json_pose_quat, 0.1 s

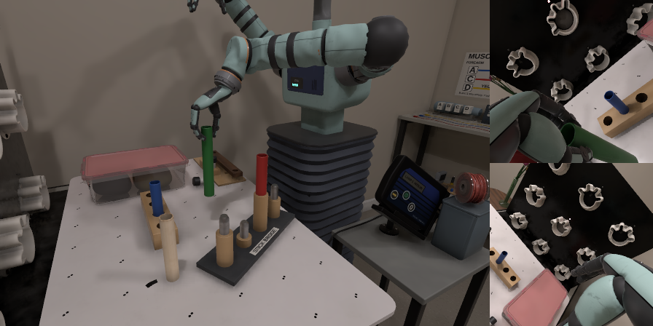R 428 -68 557, 0 0 -100, 100 0 0, 81, tips 13 -10 103, 18 89 104, 3 89 105. L 561 178 256, 1 0 -100, -99 -11 -1, 20, tips 13 -21 105, 17 -54 105, 3 -52 105. Base. Camera 814 762 429, -49 -79 -36, -85 52 1
{"right": {"position": [0.428, -0.068, 0.557], "rotation": [0.002, -0.707, -0.707, 0.001], "gripper": 0.081, "thumb": [0.013, -0.010, 0.103], "index": [0.018, 0.089, 0.104], "middle": [0.003, 0.089, 0.105]}, "left": {"position": [0.561, 0.178, 0.256], "rotation": [0.005, -0.745, 0.667, -0.005], "gripper": 0.020, "thumb": [0.013, -0.021, 0.105], "index": [0.017, -0.054, 0.105], "middle": [0.003, -0.052, 0.105]}, "base": [0.000, 0.000, 0.000]}

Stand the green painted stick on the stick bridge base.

{"left": {"position": [0.546, 0.231, 0.259], "rotation": [-0.002, -0.731, 0.683, 0.001], "gripper": 0.005, "thumb": [0.014, -0.035, 0.101], "index": [0.017, -0.044, 0.103], "middle": [0.003, -0.046, 0.103]}}
